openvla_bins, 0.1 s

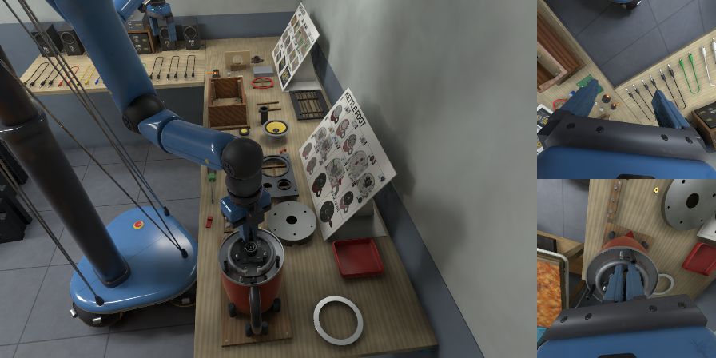R -46 122 764, 0 71 70, 83 -40 40, 9. L -439 -608 1422, 0 71 70, -80 -42 43, 94. Base. Camera 841, 0 -71 -70

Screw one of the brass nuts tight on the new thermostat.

128 127 129 128 157 157 1 128 128 128 128 128 128 255 128 128 128
